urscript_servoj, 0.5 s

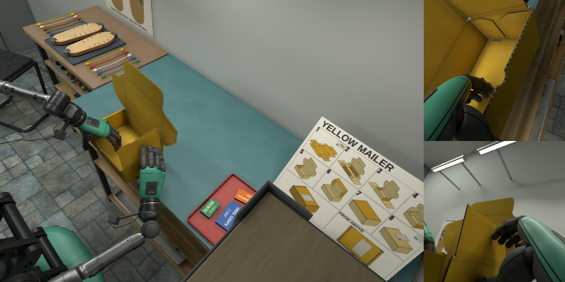R joints 7 14 7 87 127 -62 -85, 510 -158 93, 45 86 -25, 36 8 93, 63, tips 15 8 124, 21 87 125, 4 86 125, -12 87 121, -27 89 109. L joints 57 37 -69 111 43 -70 33, 453 25 22, -7 6 -100, -81 58 9, 89, tips 15 5 125, 21 -99 125, 4 -99 125, -13 -99 122, -28 -99 105. Torso joints 272. Base. Camera 254 -634 826, 50 40 -76, 71 -70 10
servoj([0.1220, 0.2362, 0.1181, 1.5167, 2.2197, -1.0759, -1.4816]) # right
rq_move(88) # right
set_thumb([0.015, 0.008, 0.124]) # right
set_index([0.021, 0.087, 0.125]) # right
set_middle([0.004, 0.086, 0.125]) # right
set_ring([-0.012, 0.087, 0.121]) # right
set_little([-0.027, 0.089, 0.109]) # right
servoj([0.9893, 0.6504, -1.2048, 1.9398, 0.7548, -1.2137, 0.5773]) # left
rq_move(19) # left
set_thumb([0.015, 0.005, 0.125]) # left
set_index([0.021, -0.099, 0.125]) # left
set_middle([0.004, -0.099, 0.125]) # left
set_ring([-0.013, -0.099, 0.122]) # left
set_little([-0.028, -0.099, 0.105]) # left
set_torso([0.272])
set_base([0.000, 0.000, 0.0000])

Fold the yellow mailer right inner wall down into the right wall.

servoj([0.2086, 0.3734, 0.0206, 1.5625, 2.0387, -1.1074, -1.4940]) # right
rq_move(86) # right
set_thumb([0.015, 0.007, 0.124]) # right
set_index([0.021, 0.086, 0.126]) # right
set_little([-0.027, 0.088, 0.109]) # right
servoj([0.9897, 0.6370, -1.2167, 1.9031, 0.7898, -1.2347, 0.5587]) # left
rq_move(27) # left
set_thumb([0.015, 0.005, 0.124]) # left
set_middle([0.004, -0.094, 0.128]) # left
set_base([0.000, 0.000, -0.0001])
